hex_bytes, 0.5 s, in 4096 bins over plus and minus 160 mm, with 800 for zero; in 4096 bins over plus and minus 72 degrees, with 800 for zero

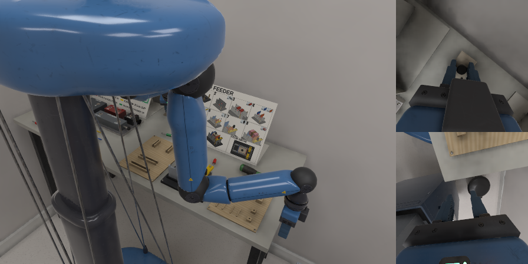R 333 780 585, 0 100 0, 51 0 86, 40. L -117 830 1413, 3 91 42, 100 0 -6, 28. Base. Camera 855, 3 57 82, 100 -5 0

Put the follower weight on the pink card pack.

80080080080080080091F82A7FF7A8800800800FF5800800800
